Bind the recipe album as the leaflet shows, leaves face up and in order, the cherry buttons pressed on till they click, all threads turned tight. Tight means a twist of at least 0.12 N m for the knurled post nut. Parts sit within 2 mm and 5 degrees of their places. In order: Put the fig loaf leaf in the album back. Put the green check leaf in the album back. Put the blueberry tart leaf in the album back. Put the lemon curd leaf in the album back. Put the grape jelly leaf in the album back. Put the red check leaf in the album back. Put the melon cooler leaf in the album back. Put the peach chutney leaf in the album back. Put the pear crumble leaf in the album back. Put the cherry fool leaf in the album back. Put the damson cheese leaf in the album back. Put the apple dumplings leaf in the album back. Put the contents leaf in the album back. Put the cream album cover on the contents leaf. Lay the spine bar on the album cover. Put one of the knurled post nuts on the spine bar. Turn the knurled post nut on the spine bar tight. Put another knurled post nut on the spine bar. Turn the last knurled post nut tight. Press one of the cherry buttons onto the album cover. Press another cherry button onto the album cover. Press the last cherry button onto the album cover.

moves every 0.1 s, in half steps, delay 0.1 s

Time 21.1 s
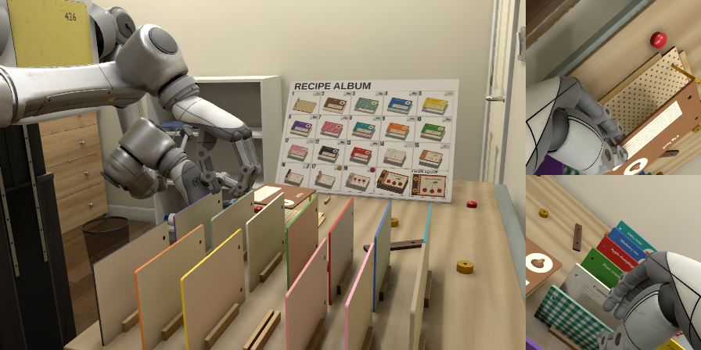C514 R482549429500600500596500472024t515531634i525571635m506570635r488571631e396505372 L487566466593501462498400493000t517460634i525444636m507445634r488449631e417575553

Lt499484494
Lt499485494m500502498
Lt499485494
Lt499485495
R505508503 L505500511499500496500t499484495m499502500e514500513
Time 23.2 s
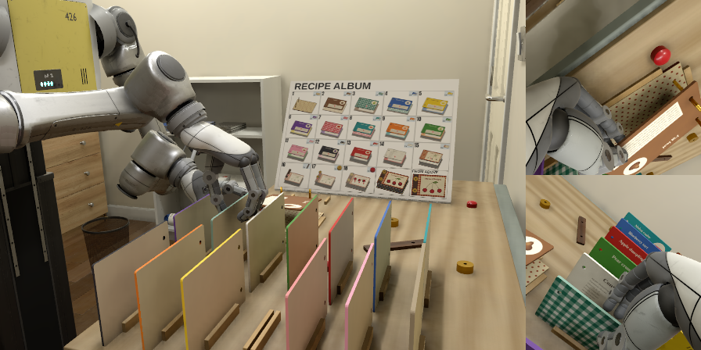C514 R484559429501600500596499472024t515531634i525571635m506570635r488571631e395511374 L491571472593494465497400509000t517460634i525445636m506446634r489449631e429573567

Lt498484494
Lt498484494
Lt498484494
Lt498484494
Lt497484494
R497496503 Lt497484495
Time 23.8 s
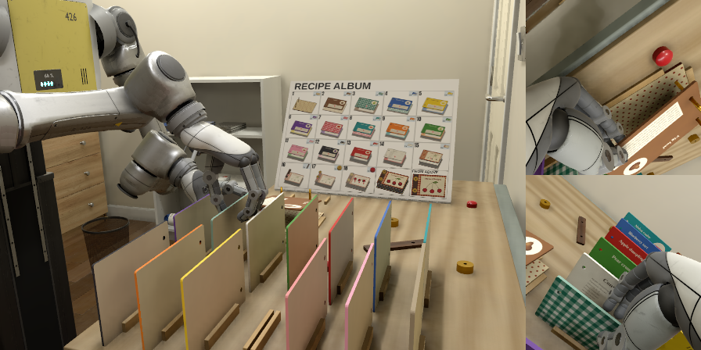C514 R484559429501600500596499472024t515531634i525571635m506570635r488571631e395511374 L491571472593495465498400509000t517460634i525445636m506446634r489448631e429573567

Lt497484495
Lt497484494
Lt497484494
Ri500498500m501498500r500499500 Lt498488496i498508497
Rt501504500i500495500m501495500r500495500 Lt499496499i499503499m500501500r500501500
Rm500495500 L499500502501500502500t500501500i500499500m500499500r500499500
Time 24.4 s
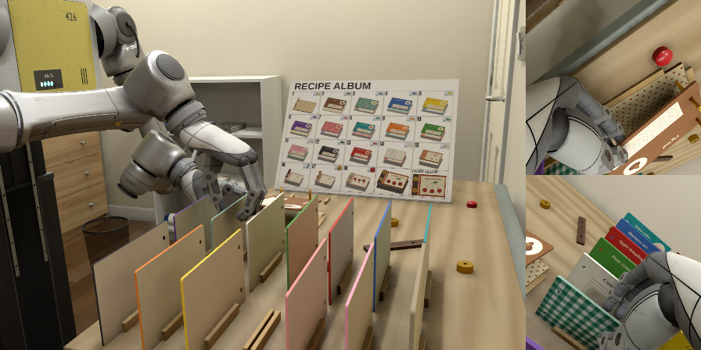C514 R484558429501600500596499472023t515531634i525570635m506570635r488571631e395511374 L491571472593495465498400509000t517460634i525445636m506446634r489448631e429573567

Ri500495500m500495500r500495500 L499500502506500515500e533488492
Rt500503500i500495500m500495500r500495500 L498502501512500528500i500499500m500499500r500499500e563476486
Rt500503501i500495500m500495500r500495500 L496500501514500535500t500501500i500499500m500499500r500499500e566472477
Ri500495500m500495500r500495500 L494502500515500537500t500503500i500497500m500497500r500497500
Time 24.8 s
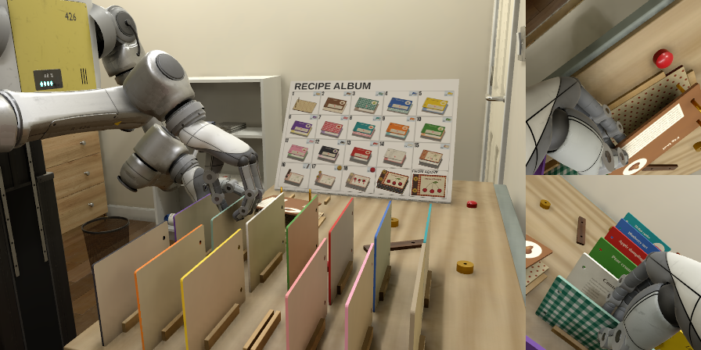C514 R484558429501600500596499472013t516535634i525564636m507563635r488564631e395511374 L491572472593505464507400505002t516462635i525443636m506445634r489447631e435571566

R499498502t501504500i500495500m500495500r500495500 L491502498516500539500t499504500i500494500m500493501r500493500e528486459
Rt501506500i500494500m500495500r500495500 L489500497515500537500t500502500i500494500m500493501r500492500e537480462
Rt501506500m500496500r500496500 L489498497510500528500t500499500r500492500e540478474
Rt500501500i500498500m500499500r500497500 L489496499507498519500e531482485
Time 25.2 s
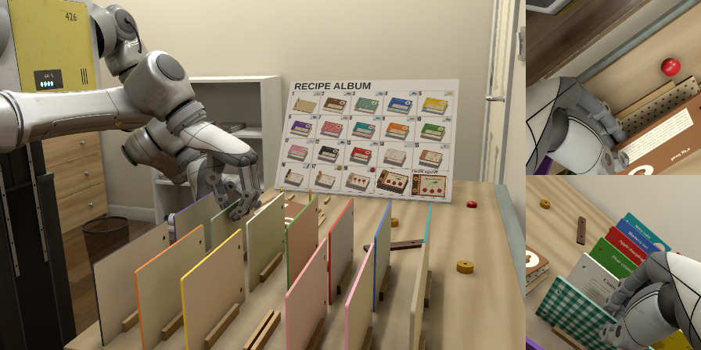C514 R484559429501600500596499472002t517539635i525558636m507557636r488558631e395511374 L489574471588532466532406494011t516465635i525438636m506438635r489440631e442567560

Rt501507498i499495498m500498499r500495500 L490498501e523488491
Rt501513495i498492497m499497498 L487496499t500499500m500499500e518490499
Rt502518493i498490495m499496497 L487498499e517492501
Rt502517493r501496498 L487498499e515490502
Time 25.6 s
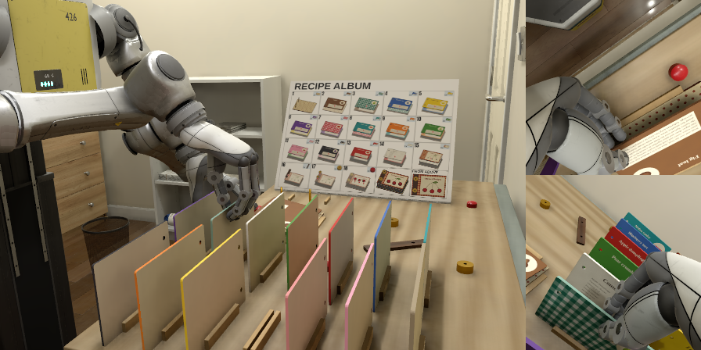C514 R484558429501600500596499472000t517540635i525556636m507556635r488554632e395511374 L487574471586540468540409492011t516464635i525436636m506437635r489436631e447564558

Rt502518494i498489496m500495498 L487498499e515490502
Rt501518494 L487498499e515490502
Rt501518494 Le511494501
Rt502518493r500497499 L497498503
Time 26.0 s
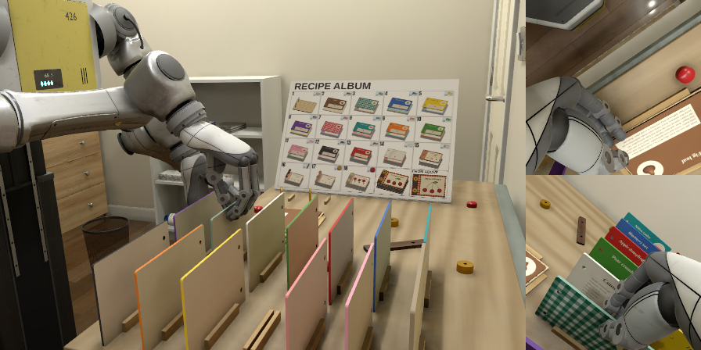C514 R484559429501600500596499472000t517541634i526556636m506555635r489553632e395511374 L484574470586540468540409492011t516463635i525436636m506436635r489436631e450563558

Rt502518493
Rt502518493
Rt502518493 L499494502499500498500t500501500i500499500m500499501r500499500
Rt502518493 L493478504496500487500t499504500i500495500m500495501r500495500
R499490502t502518493 L489458505494500473500t499508500i500492500m500492500r500492500
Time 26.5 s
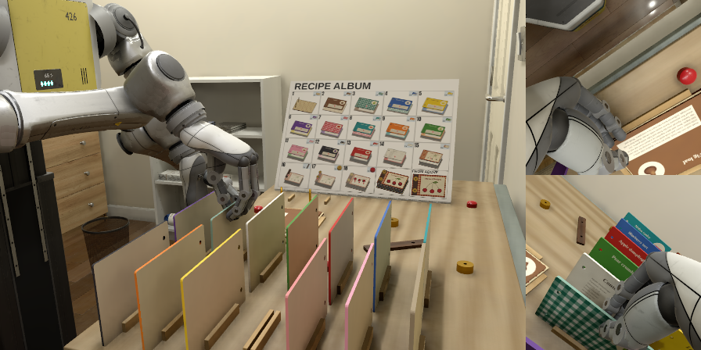C514 R484559429501600500596499472000t517541634i526555636m506555635r489553632e395511374 L484574470586540468540409492011t516463635i525436636m506436635r489435631e451562558

R499452504t502518493m500496498r500496498 L485446506491500463500
R500410506t502518494 L487444506491500463500
R500386508t502518494e524434491 L492452507493498462500
R504384513501500502500t502518494m500497499r500497499e529428494 L498458507493498462500
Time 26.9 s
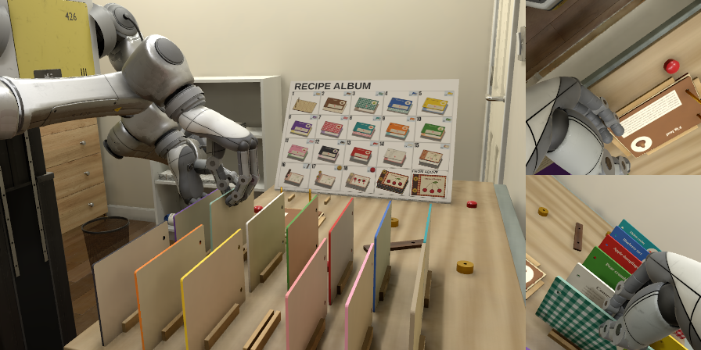C514 R484550430501600500596499472000t517541634i526555636m507555635r489553632e396506373 L482563471592519466519402496027t515471635i525428636m506428635r488428631e453561559

R517388529505500509500t502518494 L506468505493498460500
R533400541507500519500t502518493 L511476503491500461500
R550432556510500528500t502518493r500496498 L517482501491500463500
R561462566514498533500t502518493 L521484500493500462500
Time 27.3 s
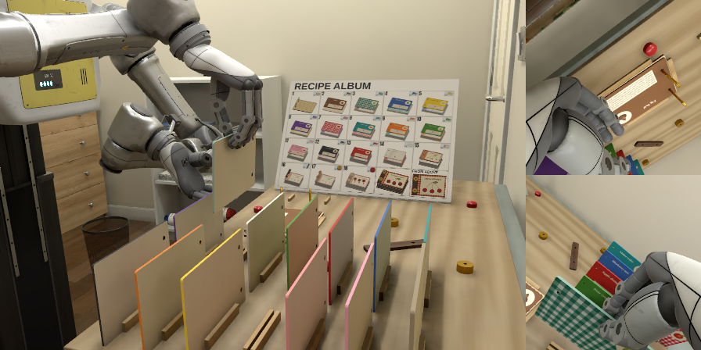C514 R487528434495600503596505471000t517541635i526555636m507555635r489553632e406492375 L483555471594492467492400501027t515471635i525428636m506428635r488427631e457559560

R564482571515498537500t502518493 L521486500493500462500
R564490569515498537500t502518493 L519484501493500462500
R562494570514498535500t502518493 L519482501491500463500
R561496568514498535500t502518493 L521484500491500463500
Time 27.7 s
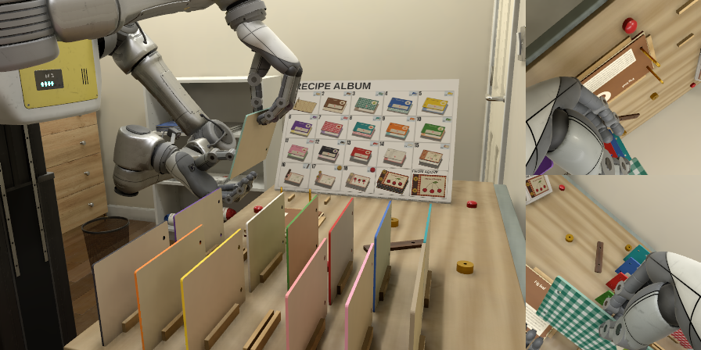C514 R499523448469594512591533475000t517541634i526555636m507555635r488553632e426486389 L487551471589466469466406506027t515471635i525428636m506428635r488427631e461556562

R561496568514498533500t502518493i497489495 L521484500493500462500
R561498568516498533500t502518493 L521484500493500462500
R555502569516498533500t502518493 L523482500493500462500
R544510564513500532500t502518494 L520482498494500464500
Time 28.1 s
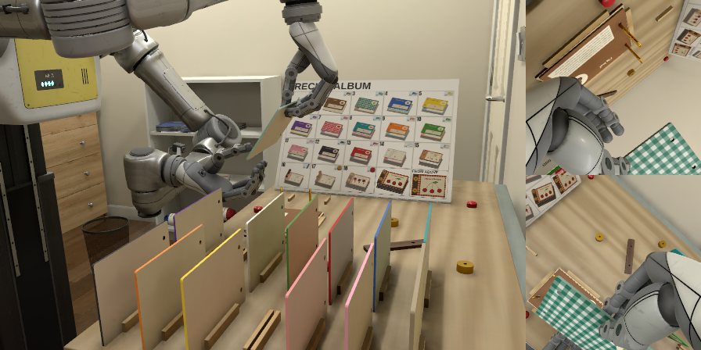C514 R511522462446581521580558481000t517541634i526555636m507555635r488553632e443483409 L491547471576442472443419511027t515471635i525428636m506428635r488427631e465553562

R510522549507500519500t502518494 L512488499496500478500
R481530528t502518494
R475522507t502518494 L496498499499500498500
Rt502518493
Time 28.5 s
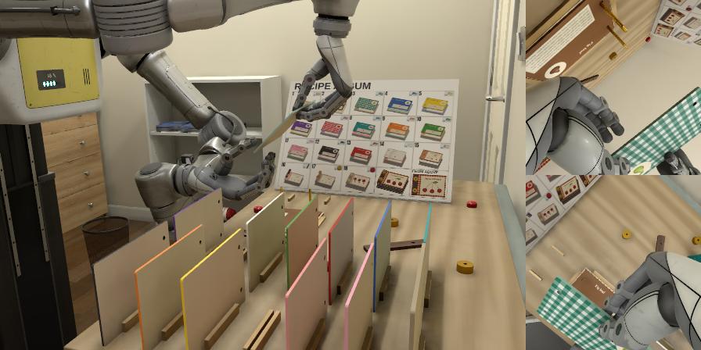C514 R515526473434570526569571486000t517541634i526555636m507555635r488553632e450483424 L494544471566429474430430513027t515471635i525428636m506428635r488427631e467550561

R496500499500500500500t502518493
Rt502518493
Rt502518494 Lt501496500i500503500m500502500r500502500
Rt502518494 Lt501493500i500507500m500505500r500505500
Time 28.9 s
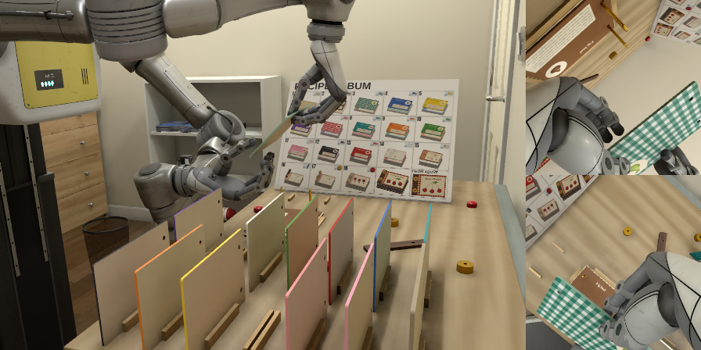C514 R513527473434571526570570486000t517541634i526555636m507555635r488553632e449484423 L494544471566429474430430513027t515471635i525428636m506428635r488427631e467550561

Rt502518494 Lr500505500
Rt502518493 Lt501494500i500507500m500505500r500505500
Rt502518493 Lt501495500i500507500m500505500r500505500
R498498501t502518493 Lt501495500i500507500m500505500r500505500
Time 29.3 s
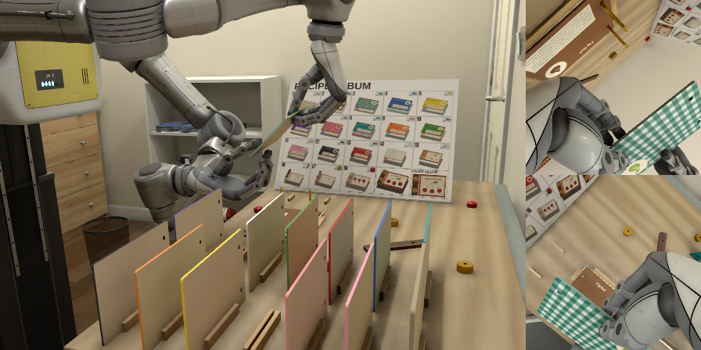C514 R513527473434571526570570486000t517541635i526555636m507555635r488553632e449484423 L494544471566429474430430513014t516464635i525435636m506433635r489433631e467550562

Rt502518493 Lt501495500i499507499m500505500r500506500
Rt502518494 Lt501495500i499505499m500505500r500506500
Rt502518494 Lt500500499i500502500m500505500r500506500
Rt502518494 Lm500505500r500505500
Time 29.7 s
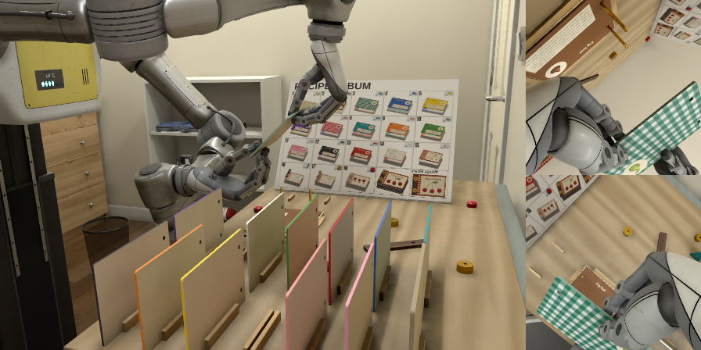C514 R513527473434571526570570486000t517541634i526555636m507555635r488553632e449484423 L494544471566429474430430513003t517459635i525442636m506439636r489440632e467550562

Rt502519493 L498498501502498499500t501494498i499504498m500500499r500505500
Lt502487497i498507497m500501499r500504500
L498498501500500500500t502481494i498510496m500502498
Lt502481494i498512496r500504498
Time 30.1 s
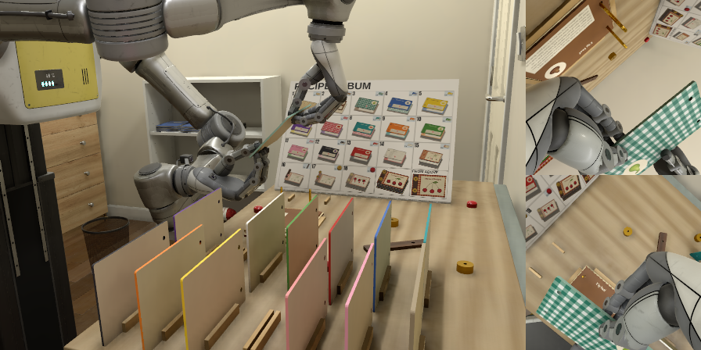C514 R513527473434571526570570486000t517541634i526555636m507555635r488553632e449484423 L494544471566429474430430512000t517458634i525442636m506442635r488446632e467550561

Lt502483494i498512495r500505498
Lt502483494i497512495
Lt502483494
L498498499t502483494
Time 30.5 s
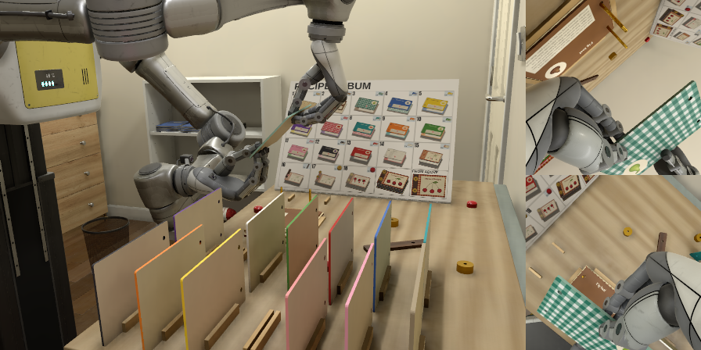C514 R513527473434571526570570486000t517541634i526555636m507555635r488553632e449484423 L494544471566429474430430513000t517457634i525442636m506443634r488446632e467550561

L497498497t502483494r501504498
Lt501483494
Lt501483494
Lt501483494
Lt501483494
Rt501509497i498494498m500499499r500498499 Lt501483494
R498498501500502500500t500501500i500499500m500499500r500499500 Lt501483494
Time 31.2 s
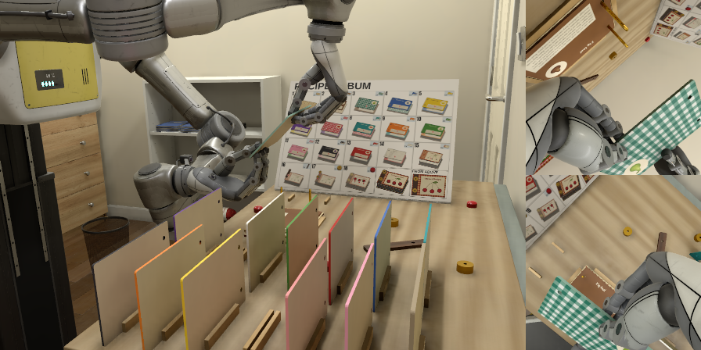C514 R513527473434571526570570486000t517541634i526555636m507555635r488552631e449484423 L494544470566429474430430513000t517457634i525442636m506443634r489446632e467550561

Rt500499500i500501500m500501500r500501500 Lt501483494
R496498501500500500500 Lt501483494r500505498
R511488487499500496500t500500499i500501500m500502500r500502500 Lt501483494
R534472461497500490500t500499500i500501500r500502500 Lt501483494
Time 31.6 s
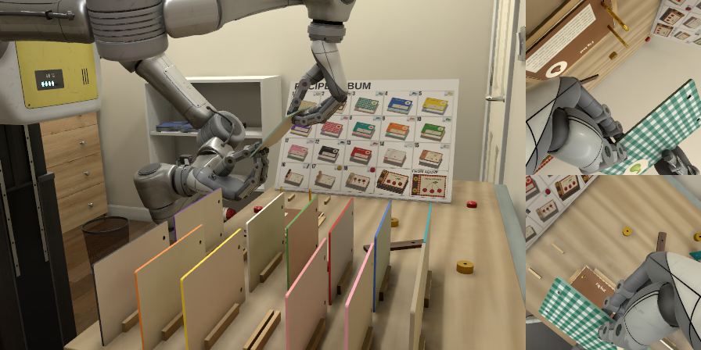C514 R513527473434571526570570485002t516539635i526557636m507556635r488553632e449484423 L494544470566429474430430513000t517457635i525442636m506443634r489446632e467550561

R547472432493500481500t499496500i500505500m500505500r500505500e501468498 L494502500502500508500t501483494r500504498
R540494409488500472500t499492500i500512500m500510500r500511500e485484463 L488510495506500519500t501483493r500503498
R530514396486502467500t499491500i499513500m500513500r500516501 L483518492508502529500t501483493
R524522389485502463500r500511500 L482520489509502533500t501483493
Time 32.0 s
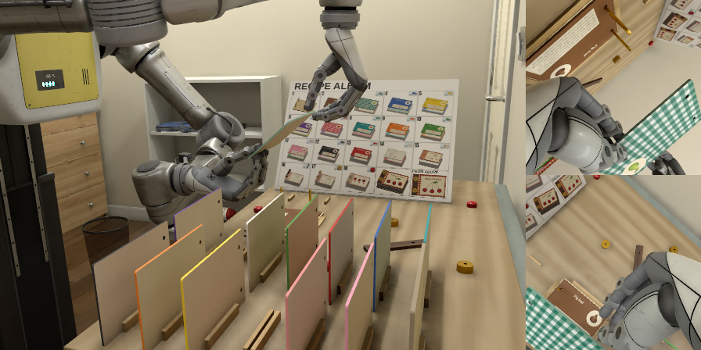C514 R521524463440577524575564483007t516536635i526560636m507559635r488557631e448480420 L493545470569432474433427512000t517457635i525442636m506443634r489447632e466551561

R523524391485502463500t500498500i499503500r500506500 L483520490510502535500t501483494
R525526393485502463500t500501500 L485520492510500535500t501483494
R526526395485502463500 L485518492510500535500t501483494
R525528393485502463500m499500500 L485518492510502535500t501483494e488506489
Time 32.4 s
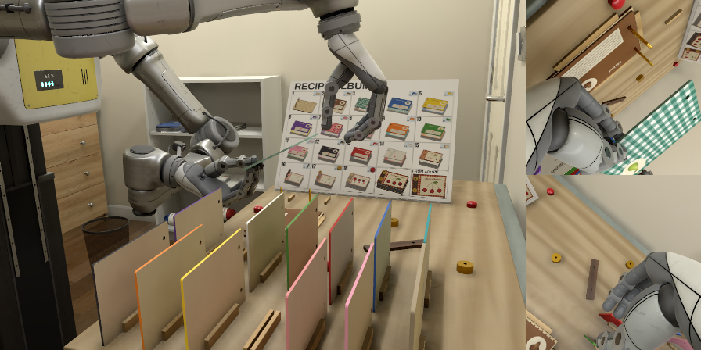C514 R529530438465592515589538476025t515529635i525571636m507571635r488571632e440484406 L491551468583455468454411506000t517457634i525442636m506443634r489447631e462555561

R524530395485502463500 L488522493510502535500t501483494e491504490
R524534397483502463500 L488530495510500535500t501483494
R521552413487502468500 L491538496509500533500t501483494
R512578440491502477500 L496544499507500531500t501483494
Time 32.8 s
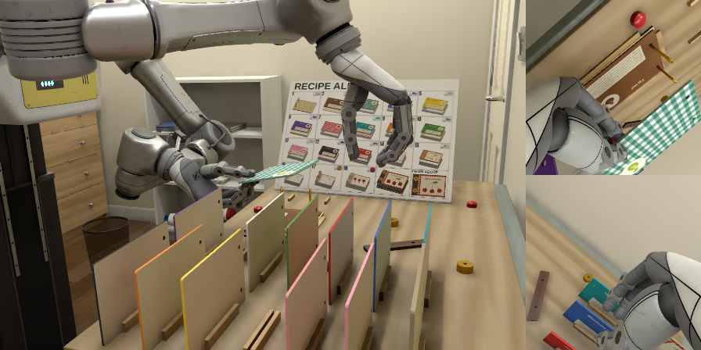C514 R536536416489599504595511472024t515530635i525571636m506571636r488571632e431491395 L489557466591479465477403500000t517457634i525442636m506443634r489447631e459557559

R506578469494500487500 L499538502505500524500t501483494
R502544491 L499520504t501483494
Lt501483494m500501500
Lt501483494
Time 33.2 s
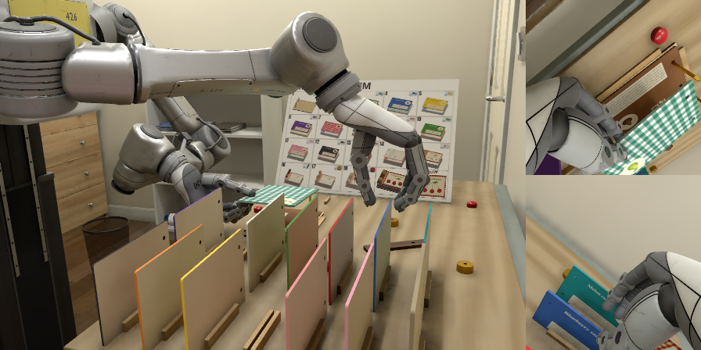C514 R539549407500600500596500472024t515530635i525571636m506571636r488571632e427500393 L488566465593495464493400496000t517457634i525442636m506443634r489447631e457559559

Lt501483494
Lt500483494m500501499
Lt500483494
R498500501 L501498502t500483494
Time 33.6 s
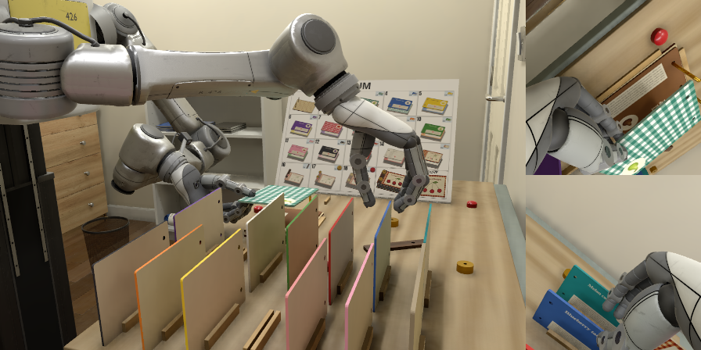C514 R538549407500600500596500472024t515530635i525571636m506571636r488571632e427500392 L488566466593495464493400496000t517457635i525442636m506443634r489447631e457559559

Re505494503 L501498502t500483494
Lt500483494
Lt500483494
Lt500483494
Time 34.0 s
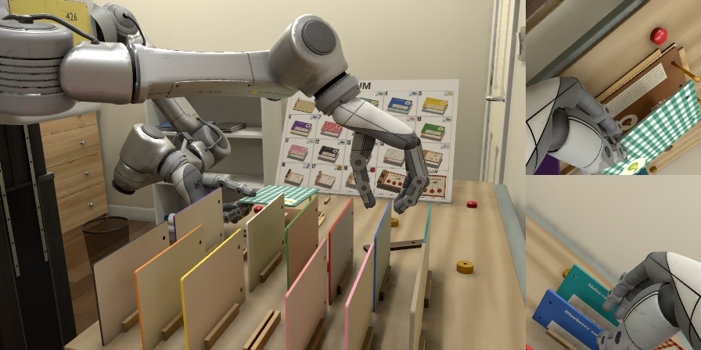C514 R538549407500600500596500472024t515530635i525571636m506571636r488571632e427499392 L488566466593495464493400496000t517457635i525442636m506443634r489447631e457558559

R499500502 L500498506t500483494
R499518504 L506500521502498499500t500483494
R500538506 L512502536t500483494
R500546506 L512502534502498499500t500483494
R499536504 L506500521t500483494
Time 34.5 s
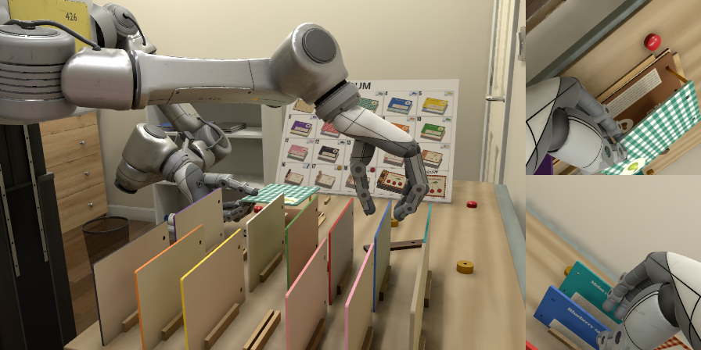C514 R539552407500600500596500472024t515530635i525571636m506571636r488571632e427501393 L489566468594495465493400495000t517457635i525442636m506443634r489447631e457558562

R499520502 Lt500483494
L499500502t500483494
L498502501t500483494
L498504501t500483494m500501500
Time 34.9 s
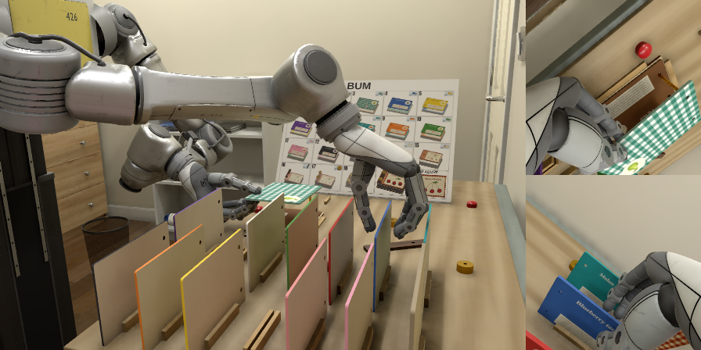C514 R539559408500600500596500472024t515530635i525571636m506571636r488571632e427504394 L491566472594495465493400495000t517457635i525442636m506443634r489447631e458558565

L498504501t500483494
L499504502t500483494
L499506502t500484494
L499506502498500501500t500484494
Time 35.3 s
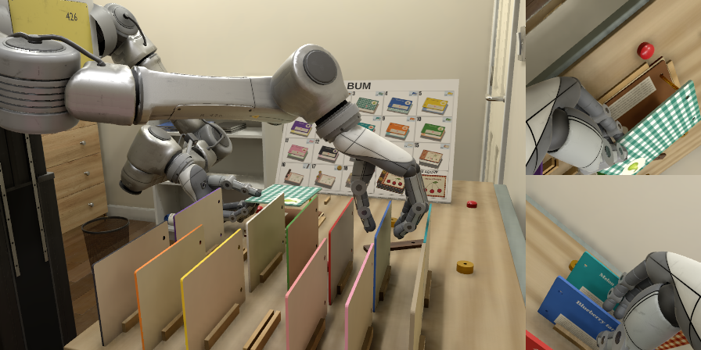C514 R539559408500600500596500472024t515530635i525571636m506571636r488571632e427504394 L491567471594495466493400495000t517457635i525442636m506443634r489447631e457558565

L499510502487500504500t500483494
L499514504476500509500t500484494
L500510506479500508500t500484494
L499502504t500484494
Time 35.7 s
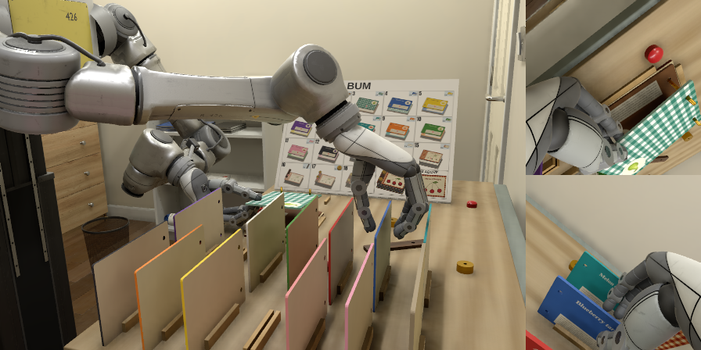C514 R539559407500600500596500472024t515530635i525571636m506571636r488571632e427504394 L491570472594495466496400503000t517457635i525442636m506443634r489447631e456560567

Lt500484494
Lt500484494
Rt501503500i500496500m500498500r500497500 Lt500488496i498510497r500502499
R498498501502502499500t501506500i500493500m500495500r500494500 Lt500496499i500503499m500501500r500501500
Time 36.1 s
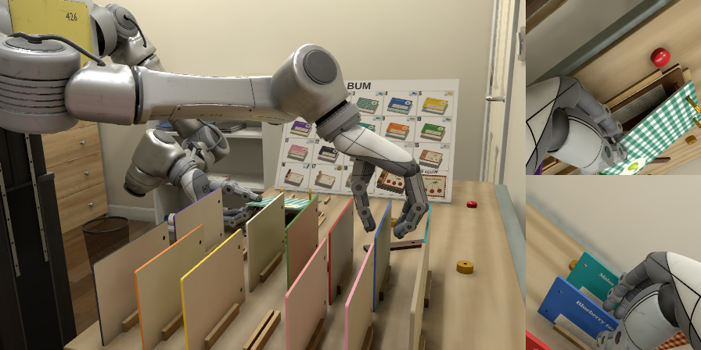C514 R539559408500600500596500472024t515530635i525571636m506571636r488571632e427504394 L491571472594496466498400507000t517457635i525442636m506443634r489447631e455560569

Rt501506500i500493500m500495500r500494500 L499498502501500502500t500501500i500500499m500499500r500499500
R497498503500500500500t501506500i500493500m500495500r500494499 L498500501506500515500i500499500
Rt501505500i500493500m500495500r500494499 L496502501512500528500m500498500r500499500
Rt501505500i500493499m500495500r500494500 L494504500514500535500t500500499i500499500r500499500
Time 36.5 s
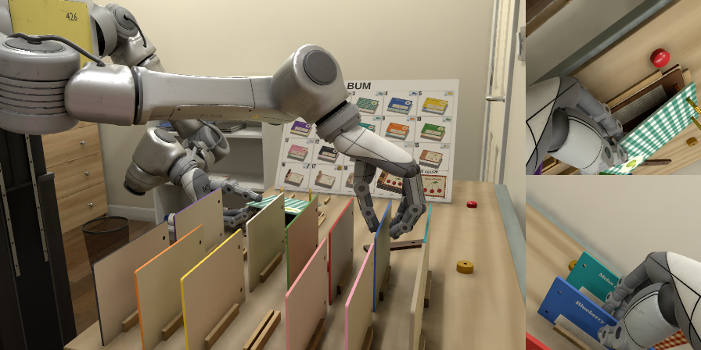C514 R539559407500600501596500471013t516536635i525564636m506566636r488565632e427505394 L491571472594497466499400506001t517459635i525441636m506443634r489446632e455560568

R498498501t501505500i500494499m500494500 L494504500515500537500t500503499i500497499m500497500r500497500
Ri500497500m500494500r500495500 L491502496513500538500t499505499i500494499m500495500r500496498
Rt500500499m500495500 L489502497512498536500t499504500i500495500r500490499
Rt501507498i498494498m500499499r500495500 L489500497510498526500t500502501i500498500m500497501r500492500
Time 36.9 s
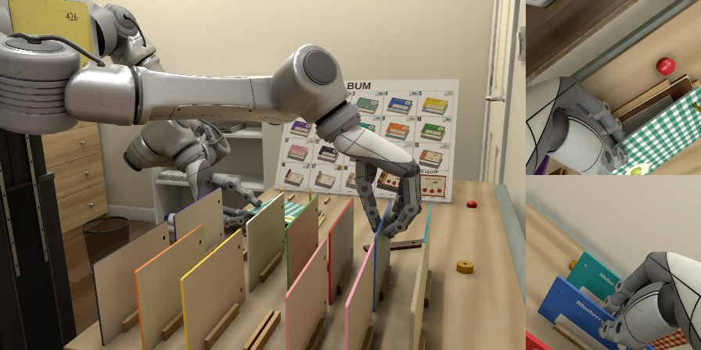C514 R539559408500600500596500471001t517541635i526558636m506558636r488558632e427504394 L490573472591527467527404495007t517462634i525438635m506439634r489442631e456559564

Rt502514495i498491496m500499498 L489498499506500515500r500495501
Rt502520493i498490495m500498498 L487498499504500507500t500499500
Rt502518493m500498498r501496498 L487498499
Rt502518493i497489495m500497498r501495498 L487498499r500501500
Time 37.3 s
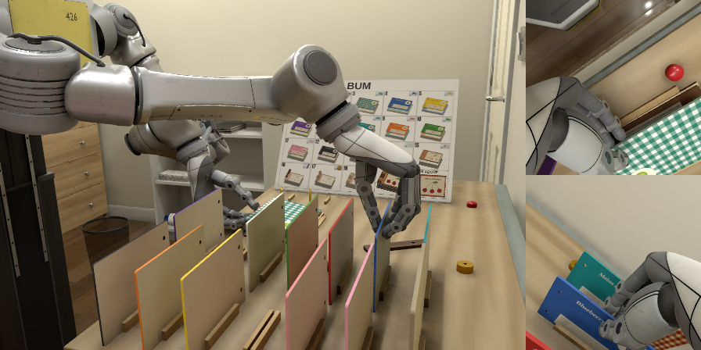C514 R539559407500600500596500471000t517542634i525557636m506557635r488555632e427504394 L487574471586540469539409490012t516464635i525436636m506436636r489435631e456559560

Rt502517494 L487498499
Rt501517494m500497499r500496498 L485498500
Rt501517494 L487498499
Rt501517494r500496498 L492498500
